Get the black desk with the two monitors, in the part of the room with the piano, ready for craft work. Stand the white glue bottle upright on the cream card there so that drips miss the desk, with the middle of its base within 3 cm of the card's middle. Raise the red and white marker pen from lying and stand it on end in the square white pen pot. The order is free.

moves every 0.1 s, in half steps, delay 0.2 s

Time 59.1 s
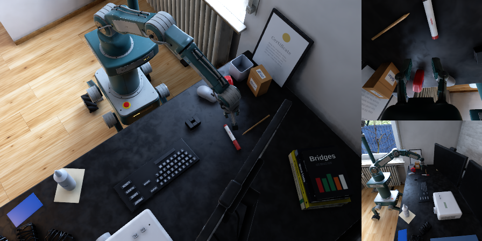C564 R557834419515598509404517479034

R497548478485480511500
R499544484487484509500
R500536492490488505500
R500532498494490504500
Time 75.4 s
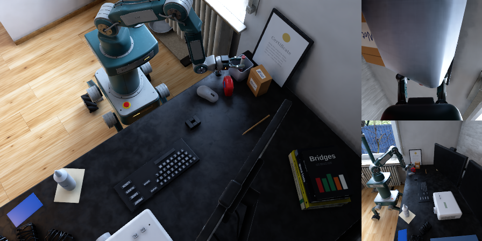C564 R575839495599505509491500600041

hold
R496496500500500500504
R492494500
R486492499500500500505
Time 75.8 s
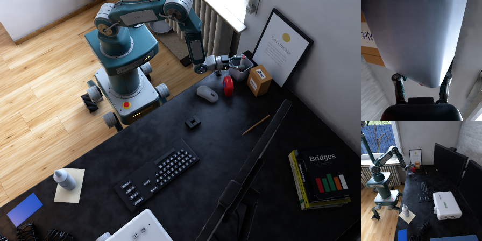C564 R575839495599505509491500600044

R478488499
R472484496500500500507
R462476496
R456468497500500498509
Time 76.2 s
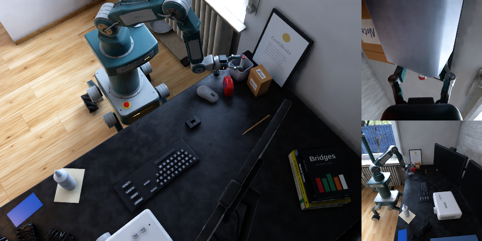C564 R571837494599505509491500600054

R454462499
R454458497500500500509
R456454497
R460456500
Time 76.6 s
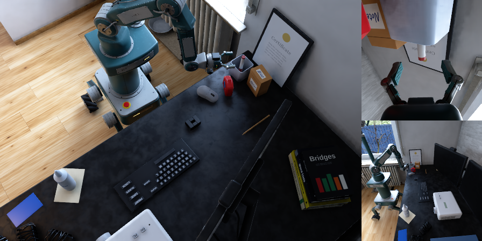C564 R561830493599505509491500600068

R464458498
R470460498
R476466499
R482472499
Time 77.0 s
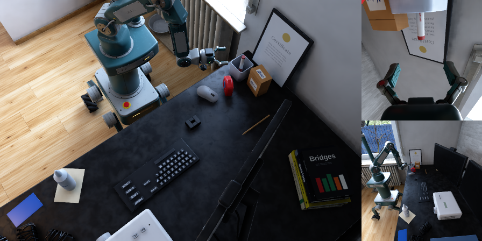C564 R554822493599505509491500600070

R488480499
R490488499
R494492500
hold
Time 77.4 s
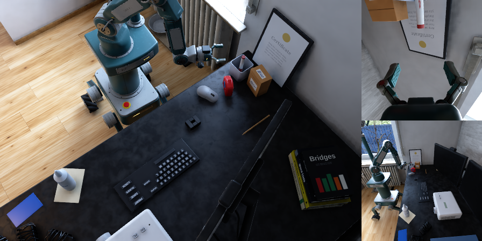C564 R551818493599505509491500600070

hold
hold
hold
hold
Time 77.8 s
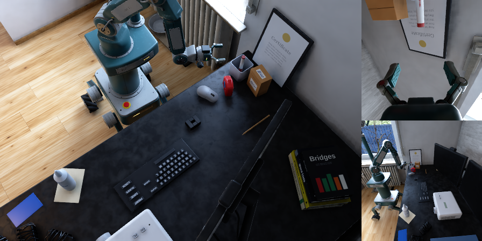C564 R551818493599505509491500600070

hold
hold
hold
hold
